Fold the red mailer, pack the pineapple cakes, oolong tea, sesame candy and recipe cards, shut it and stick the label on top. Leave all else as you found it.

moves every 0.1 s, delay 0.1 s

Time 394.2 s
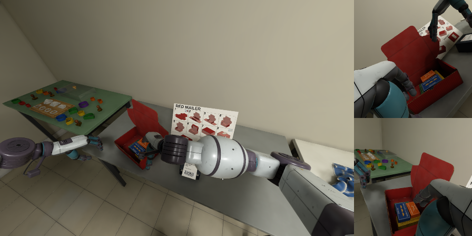C542 R463628332458591498474490596119t521487652i530628654m506630654e605614303 L391638337516597520437526426043t521473653i530410655m506411654e328531222 E500542

hold
R501500500 B500501499
hold
R501500500 B500502499
R501500500 B499502499
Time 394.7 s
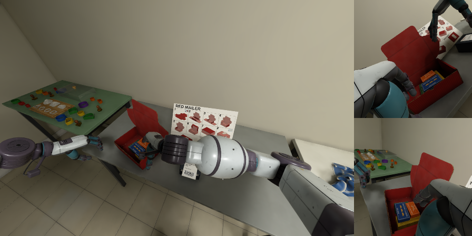C542 R464628332458591498474490596119t521487652i530628654m506630654e605614303 L391638337516597520437526426043t521473653i530410655m506411654e328531222 E500542

R502500500 B499503499
B499503498
R502500500 B500504498
B499504498
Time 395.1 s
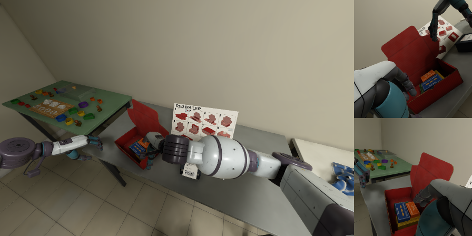C542 R464628332458591498474490596119t521487652i530628654m506630654e606614303 L390638337516597520437526426043t521473653i530410655m506411654e328531222 E500542

R502500501500499500500 B499504498
R502500500 B499504497
R503499499 B499505497
R503500500 B499506497
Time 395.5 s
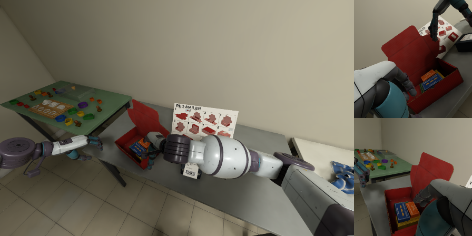C542 R465628332458591498473490596119t521487652i530628654m506630654e607614303 L391638337516597520437526426043t521473653i530410655m506411654e328531222 E500542

R503500501500499500500 B499506497
R503501501 B499506496
R504500501 B499507496
R505500500 B499507496
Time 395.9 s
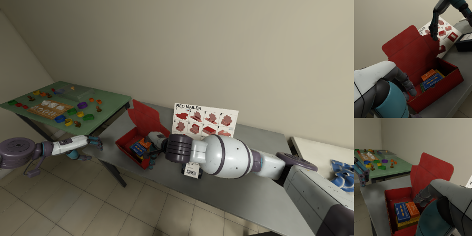C542 R467628332458591497472490596119t521487652i530628654m506630654e609613302 L391638337516597520437526426043t521473653i530410655m506411654e329531221 E500542

R504500500500499500500 B499508496
R504500500 B498508496
R504500501500499500500 B498508496
R504500500500499500500 B498508495
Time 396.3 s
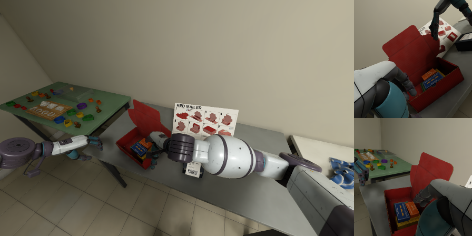C542 R469628333458591497471490595119t521487652i530628654m506630654e611612301 L391638337516597520437526426043t521473653i530410655m506411654e328531222 E500542

R505500500500499500500 B499509495
R506500501500499500500e509494499 B498510495
R506500502500499500500 B498510495
R505500501500499500500 B498510494
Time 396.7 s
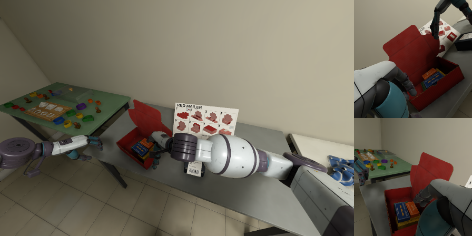C542 R471628333458591496470490595119t521487652i530628654m506630654e614610300 L390638337516597520437526426043t521473653i530410655m506411654e328531222 E500542

R505500500500499500500 B498510494
R506500501500499500500 B498511494
R507500502500498500500 B498511494
R506500502 B498512493
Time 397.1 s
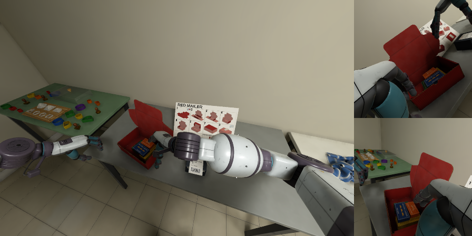C542 R473628333458591496468490594119t521487652i530628654m506630654e617609299 L390638337516597520437526426043t521473653i530410655m506411654e328531222 E500542

R506500502500499500500 B498512493
R506500501500499500500 B498512493
R507500501 B498512493
R507500501500498500500 B498513493
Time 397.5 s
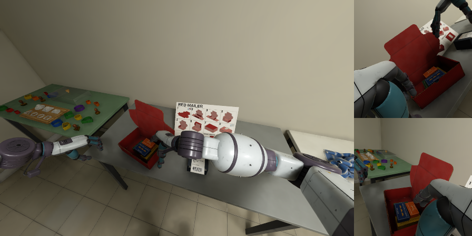C542 R476628334458591495467490594119t521487652i530628654m506630654e620607298 L391638337516597520437526426043t521473653i530410655m506411654e328531222 E500542

R508500502 B497513493
R507500502500499500500 B497513493
R507500501500499500500 B497514492
R507500501500498500500 B498514492
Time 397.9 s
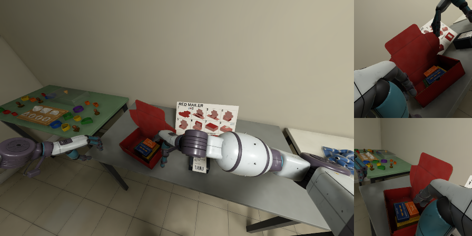C542 R478628334458591494465490593119t521487652i530628654m506630654e623606297 L391638337516597520437526426043t521473653i530410655m506411654e329531221 E500542

R508500502 B498514492
R508501503500498500500 B497514492
R508500502 B497515492
R508500502500498500500e510491497 B497515492
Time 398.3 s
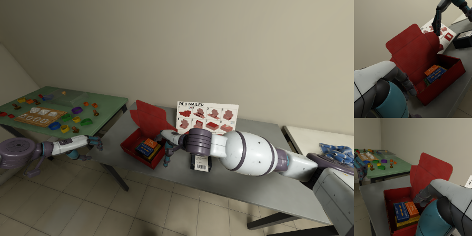C542 R482628335459591493462490592119t521487652i530628654m506630654e627603294 L390638337516597519437525426043t521473653i530410655m506411654e328531222 E500542

R508500501 B497516492
R509501502499498500500 B497516491
R508500502 B497516491
R509499504500498501500 B497516491
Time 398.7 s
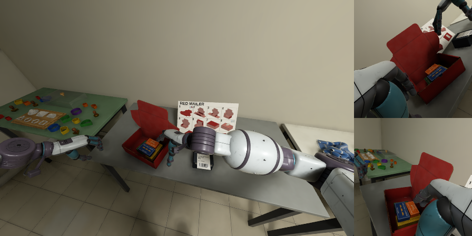C542 R486629336459591492460490591119t521487652i530628654m506630654e631600293 L391639338516597520437526426043t521473653i530410655m506411654e328532222 E500542

R509500503 B497516491
R509500502500498500500 B497516491
R509500502 B497516491
R509500503500498500500 B497517491
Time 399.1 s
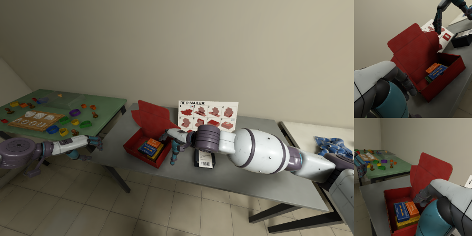C542 R489628337459591491458490590119t521487652i530628654m506630654e635598291 L390638338516597520437526426043t521473653i530410655m506411654e328532222 E500542

R508500503500498500500 B497517490
R509500503500498500500 B497517490
R509500503500498500500 B497517490
R510500502 B497518490
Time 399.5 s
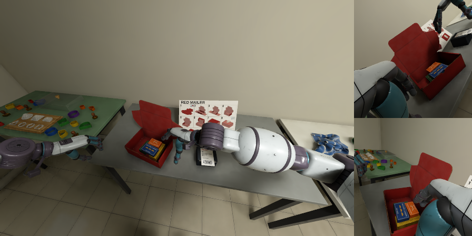C542 R493628338459591490456490589119t521487652i530628654m506630654e638596290 L391639337516597520437526426043t521473653i530410655m506411654e329532221 E500542

R509500503500498500500 B497518490
R509500503 B497518490
R509501504500498500500 B497518491
R510501503500498500500e509489497 B497518490
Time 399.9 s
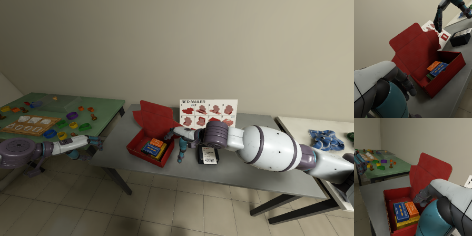C542 R496628339459591489454490588119t521487652i530628654m506630654e641593288 L391638338516597520437526426043t521473653i530410655m506411654e329532221 E500542

R510500504500498500500 B497518490
R510499504500498500500 B496518490
R509500504499498500500 B496518490
R509500503499498500500 B497518490
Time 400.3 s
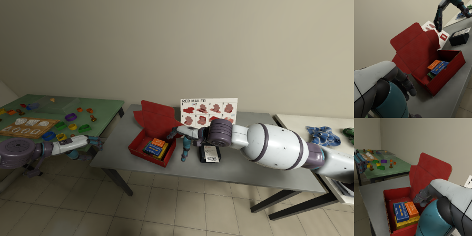C542 R500628340460591488451490586119t521487652i530628654m506630654e645589286 L390638337516597519437525426043t521473653i530410655m506411654e329531221 E500542

R509500503500498500500 B497519489
R510500505500498500500 B497519490
R510500505500498500500 B496519490
R510499504500498500500 B496518490
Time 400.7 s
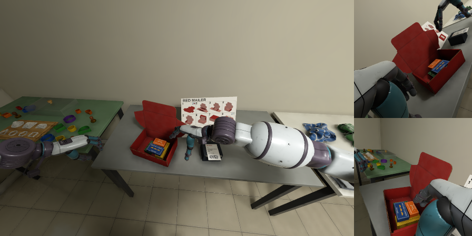C542 R504628342460591486448490585119t521487652i530628654m506630654e647586284 L391638337516597520437526426043t521473653i530410655m506411654e329531221 E500542

R509500503500498500500 B497518489
R509500503500498500500 B497519489
R510501505500498500500 B497519490
R510501505500498500500 B496519490
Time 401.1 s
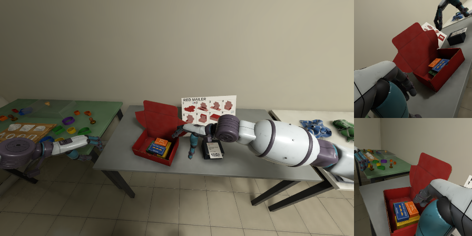C542 R509628343461591485446490583119t521487652i530628654m506630654e649582281 L390638337516597520437525426043t521473653i530410655m506411654e328531222 E500542

R509500505500498500500 B496518490
R509499504500498500500 B497519489
R510499504500498500500 B497519489
R510500505 B497519489
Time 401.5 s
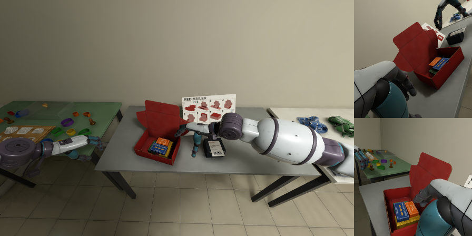C542 R512628345461591484443490582119t521487652i530628654m506630654e651580282 L390638337516597520437526426043t521473653i530410655m506411654e329531221 E500542

R509501506499498500500 B496518490
R508500505 B497518490
R509500504500498500500e504492498 B497518490
R510500504500498500500 B497519490
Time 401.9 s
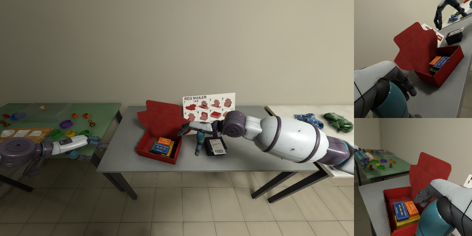C542 R516628347461591483441490580119t521487652i530628654m506630654e653577279 L390638337516597520437526426043t521473653i530410655m506411654e328531222 E500542

R510500506500498500500 B496519490
R508501505500498500500 B496518490
R508500504500498500500 B497518490
R509500504500498500500 B497518490
